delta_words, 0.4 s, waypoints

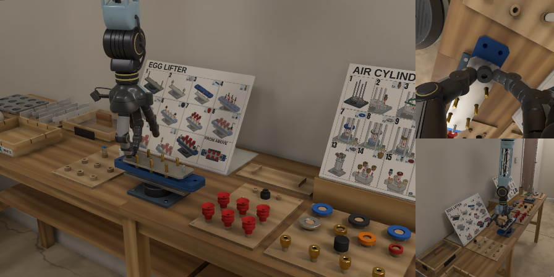R -207 483 1184, 0 100 0, 23 0 97, 20, tips 0 -23 176, 30 110 168, 0 21 178, -30 108 170. Base. Camera 1381, 0 36 93, 100 1 0

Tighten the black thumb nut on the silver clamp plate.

R away 1 cw 22 close 15t500511496i500487507m500483494r500490505 B500500500
